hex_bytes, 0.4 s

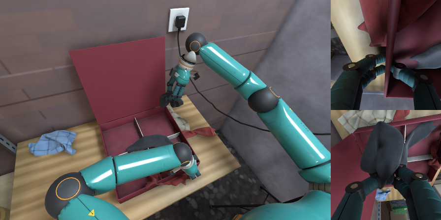R 58 477 489, -28 95 -13, 34 -3 -94, 0, tips 0 -3 145, 12 8 148, -12 5 149. L 173 680 263, 37 91 16, -41 1 91, 0, tips 0 9 143, 12 -6 146, -12 -6 146. Base. Camera 1447, 6 75 65, 100 -8 0

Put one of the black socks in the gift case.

7487209D5800800800FFF8007B284B80083E831800843837800800800800800800FFF800800800800800800800800800800800800
